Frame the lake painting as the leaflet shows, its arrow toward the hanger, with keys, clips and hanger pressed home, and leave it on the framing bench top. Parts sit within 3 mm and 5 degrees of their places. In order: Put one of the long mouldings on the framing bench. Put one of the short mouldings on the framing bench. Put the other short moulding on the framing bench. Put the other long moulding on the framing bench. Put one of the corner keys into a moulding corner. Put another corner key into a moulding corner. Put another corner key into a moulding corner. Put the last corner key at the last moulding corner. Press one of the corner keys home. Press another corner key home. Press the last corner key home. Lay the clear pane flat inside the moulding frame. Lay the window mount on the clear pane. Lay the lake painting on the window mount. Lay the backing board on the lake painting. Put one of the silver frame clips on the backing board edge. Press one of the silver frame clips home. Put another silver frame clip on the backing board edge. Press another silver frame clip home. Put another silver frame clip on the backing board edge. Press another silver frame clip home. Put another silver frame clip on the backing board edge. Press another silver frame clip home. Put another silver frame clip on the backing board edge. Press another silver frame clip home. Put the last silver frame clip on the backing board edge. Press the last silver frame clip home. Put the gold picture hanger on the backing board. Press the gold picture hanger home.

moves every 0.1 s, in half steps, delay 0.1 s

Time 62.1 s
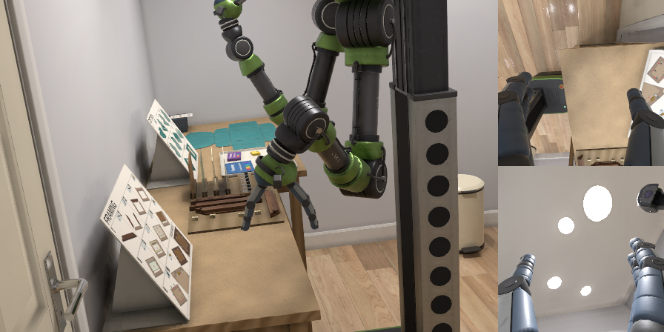C516 R487495745526406478589533467126t500425646i512574647m488574647e534622752 L503626569498600499400498507126t500575645i512426647m488426647e558624626

R368702423552512385500
R399732422557506387500
R430758415570508393500
R456762416593516410500
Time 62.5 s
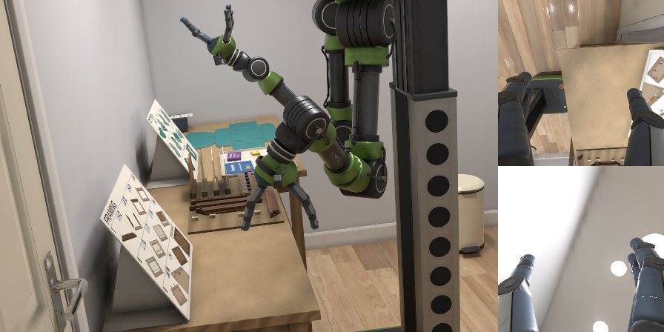C516 R462533730459425448589477461126t500425646i512574647m488574647e567626753 L503626569498600499400498507126t500575645i512426647m488426647e558624626

R473744427616520432500
R485720450627518452500
R493702475630512462500
R504694495628506466500
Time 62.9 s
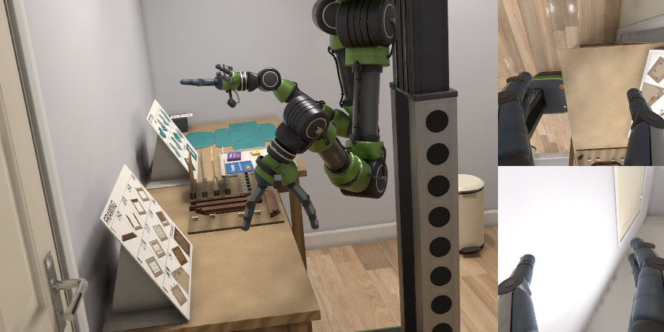C516 R458569719436479426577479439126t500425646i512574647m488574647e578624753 L503626569498600499400498507126t500575645i512426647m488426647e558624626

R520686504624496464500
R534672497617486461500
R547650487606478456500
R555626484593474455500
